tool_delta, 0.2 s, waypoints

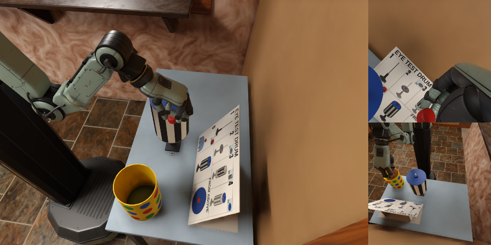R -40 550 438, 0 100 -10, 100 0 -4, 21, tips 20 34 148, 30 73 150, 8 75 149, -14 51 67. Camera 1715, -1 80 60, 100 1 0

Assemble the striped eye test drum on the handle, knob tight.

R522497495499501483485t501518495i499491497m500491496r500499501
